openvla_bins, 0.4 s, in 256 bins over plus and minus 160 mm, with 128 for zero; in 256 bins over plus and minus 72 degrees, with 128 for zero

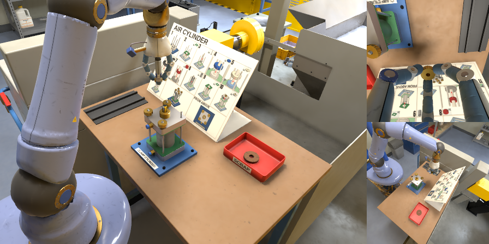R -83 -147 901, -3 77 64, -10 -64 76, 21, tips 0 -18 146, 16 9 146, -16 9 146. Base. Camera 646, 3 -77 -64

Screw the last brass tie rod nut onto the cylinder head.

147 136 89 128 134 132 10 128 128 128 128 128 128 128 128 128 128 128 128
